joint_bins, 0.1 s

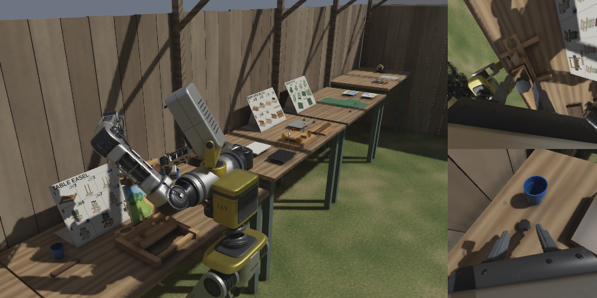R joints 86 26 -123 53 62 -54 -86, 661 -350 59, 46 -45 -76, -70 -71 0, 55. L joints 142 24 -128 85 -34 95 95, 407 137 383, -21 0 -98, 76 -63 -16, 45. Torso joints 369. Base. Camera -760 1025 1036, 55 -75 -38, -81 -59 0

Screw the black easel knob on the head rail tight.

128 128 128 128 128 128 128 128 128 128 128 128 128 128 128 11 128 128 128 128
